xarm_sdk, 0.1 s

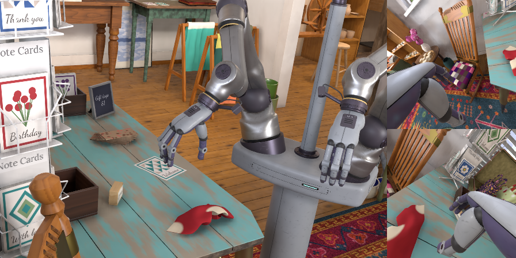R 544 -174 154, 0 0 -100, 88 -47 0, 85, tips 17 1 136, 27 102 138, 5 103 138, -16 103 134. L 455 197 218, -6 -1 -100, -98 -17 6, 85, tips 17 -1 137, 27 -102 138, 6 -103 138, -16 -103 134. Camera 1635 441 748, -81 -45 -38, -52 85 11
right.set_servo_cartesian([544.3, -174.5, 154.2, -179.9, 0.1, 61.8])
right.set_gripper_position(686)
right.move_thumb(16.6, 0.6, 136.4)
right.move_index(27.1, 102.0, 138.2)
right.move_middle(5.5, 102.8, 137.6)
right.move_ring(-16.4, 102.8, 133.9)
left.set_servo_cartesian([454.5, 196.9, 218.5, 176.3, 0.2, -80.4])
left.set_gripper_position(686)
left.move_thumb(16.8, -0.6, 137.0)
left.move_index(27.1, -101.9, 138.1)
left.move_middle(5.5, -102.7, 138.2)
left.move_ring(-16.5, -103.1, 133.9)

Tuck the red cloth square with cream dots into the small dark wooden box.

right.set_servo_cartesian([550.5, -137.0, 128.2, -180.0, -0.2, 61.9])
right.set_gripper_position(684)
right.move_thumb(16.7, 0.6, 136.4)
right.move_index(27.3, 101.4, 138.1)
right.move_middle(5.5, 102.7, 137.4)
left.set_servo_cartesian([454.7, 196.9, 218.5, 176.2, 0.2, -80.3])
left.set_gripper_position(689)
left.move_thumb(16.8, -0.7, 137.0)
left.move_index(27.2, -102.3, 138.2)
left.move_middle(5.5, -102.6, 138.3)
left.move_ring(-16.1, -103.2, 133.9)
